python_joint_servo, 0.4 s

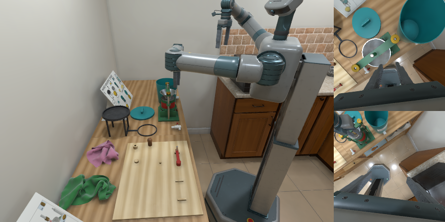R joints 121 56 -79 126 -54 107 -91, 395 -274 515, 0 0 -100, -19 -98 0, 128. L joints 91 9 -93 82 -90 87 -104, 639 -40 247, 1 0 -100, 6 -100 0, 46. Torso joints 852. Base. Camera 93 1114 771, 41 -76 -51, -88 -47 -1
right.servo_j([2.105, 0.974, -1.385, 2.207, -0.937, 1.868, -1.593])
right.gripper.move(0.128)
left.servo_j([1.586, 0.154, -1.618, 1.423, -1.567, 1.523, -1.812])
left.gripper.move(0.046)
torso.move(0.852)
base.move(0.000, 0.000, 0.000)

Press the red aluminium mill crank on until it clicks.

left.servo_j([1.558, 0.359, -1.640, 1.776, -1.605, 1.500, -1.312])
